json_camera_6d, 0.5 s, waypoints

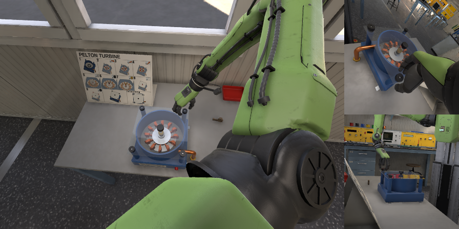R 61 -22 705, 7 46 88, -90 41 -14, 40, tips 15 19 124, 24 74 126, 6 74 125, -10 40 66. Base. Head -37 57. Camera 758, 0 -54 -84
{"arm": {"position": [0.061, -0.022, 0.705], "rotation": [0.428, 0.787, -0.445, -0.901, 0.411, -0.138], "gripper": 0.040, "thumb": [0.015, 0.019, 0.124], "index": [0.024, 0.074, 0.126], "middle": [0.006, 0.074, 0.125], "ring": [-0.010, 0.040, 0.066]}, "base": [0.000, 0.000, 0.000], "head": [-0.651, 1.001]}

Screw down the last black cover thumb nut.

{"arm": {"position": [0.061, -0.023, 0.705], "rotation": [0.426, 0.787, -0.446, -0.901, 0.410, -0.138], "gripper": 0.022, "thumb": [0.015, 0.028, 0.124], "index": [0.024, 0.062, 0.126], "middle": [0.006, 0.065, 0.125], "ring": [-0.010, 0.040, 0.066]}, "base": [0.000, 0.000, 0.000], "head": [-0.650, 1.000]}
